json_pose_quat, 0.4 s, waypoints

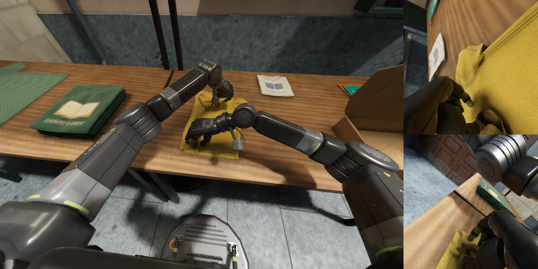R 421 79 849, -2 33 -94, -5 94 33, 14, tips 15 26 124, 15 68 125, 7 43 74, -10 41 63, -22 40 57. L 695 -17 850, 37 24 -90, -26 95 14, 14, tips 15 -26 124, 15 -67 125, 7 -43 74, -10 -41 64, -21 -40 58. Base. Camera 132 9 1294, 60 8 -79, 11 -99 -1
{"right": {"position": [0.421, 0.079, 0.849], "rotation": [0.007, 0.024, -0.985, -0.170], "gripper": 0.014, "thumb": [0.015, 0.026, 0.124], "index": [0.015, 0.068, 0.125], "middle": [0.007, 0.043, 0.074], "ring": [-0.010, 0.041, 0.063], "little": [-0.022, 0.040, 0.057]}, "left": {"position": [0.695, -0.017, 0.850], "rotation": [0.204, -0.115, 0.967, 0.097], "gripper": 0.014, "thumb": [0.015, -0.026, 0.124], "index": [0.015, -0.067, 0.125], "middle": [0.007, -0.043, 0.074], "ring": [-0.010, -0.041, 0.064], "little": [-0.021, -0.040, 0.058]}, "base": [0.000, 0.000, 0.000]}

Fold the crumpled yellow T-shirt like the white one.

{"right": {"position": [0.421, 0.078, 0.855], "gripper": 0.013, "thumb": [0.015, 0.027, 0.124], "index": [0.015, 0.067, 0.125], "middle": [0.007, 0.043, 0.073], "ring": [-0.010, 0.040, 0.066], "little": [-0.021, 0.039, 0.060]}, "left": {"position": [0.695, -0.017, 0.855], "rotation": [0.203, -0.115, 0.968, 0.095], "thumb": [0.015, -0.027, 0.124], "ring": [-0.010, -0.041, 0.066], "little": [-0.021, -0.039, 0.060]}}
